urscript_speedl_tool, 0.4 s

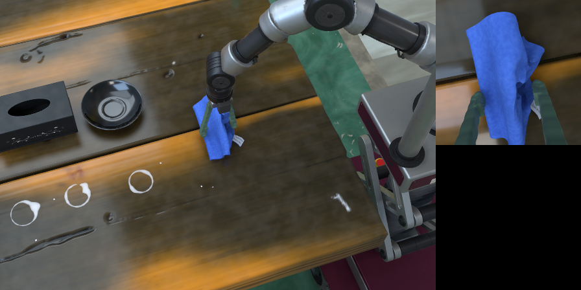R 37 1565 1020, 0 100 0, 94 0 33, 74. Camera 2354, 2 85 52, 100 -2 0

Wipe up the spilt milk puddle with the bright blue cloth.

speedl(in_tool([0.000, 0.000, -0.030, 0.01, -0.01, 0.00]), a=5)
rq_move(30)
